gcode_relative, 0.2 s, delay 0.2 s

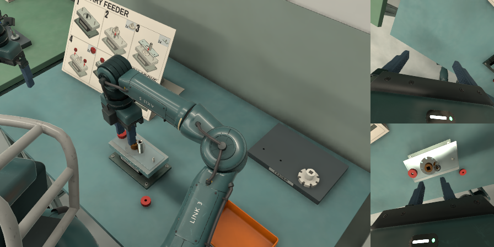R 420 12 142, -1 0 -100, -46 -89 1, 40. L 473 396 179, 0 0 -100, 0 -100 0, 110. Base. Camera -116 -350 874, 63 23 -74, 35 -94 0

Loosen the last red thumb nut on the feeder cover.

T1 G91 G1 X11.8 Y10.1 Z-10.2 A0.0 B0.1 C-1.9 S39.9
